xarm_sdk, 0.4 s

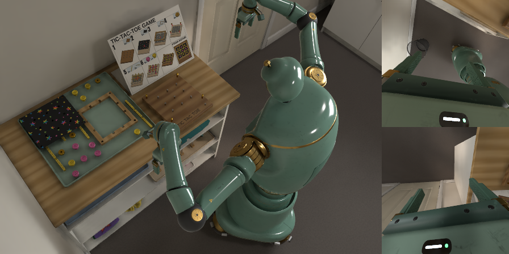R 534 -373 226, -1 0 -100, 0 100 0, 110. L 351 406 188, -1 1 -100, 0 -100 -1, 110. Base. Camera -43 839 1386, 30 -44 -85, -77 -64 5
right.set_servo_cartesian([534.0, -372.9, 226.1, 179.7, -0.4, -179.9])
right.set_gripper_position(850)
left.set_servo_cartesian([350.8, 406.0, 187.5, -179.7, 0.7, 0.1])
left.set_gripper_position(850)
base.move(0.0, 0.0, 0.0)

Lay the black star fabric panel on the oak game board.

right.set_servo_cartesian([533.6, -373.3, 188.7, 180.1, -0.8, -180.0])
left.set_servo_cartesian([351.6, 405.8, 152.2, -180.2, 0.8, 0.1])
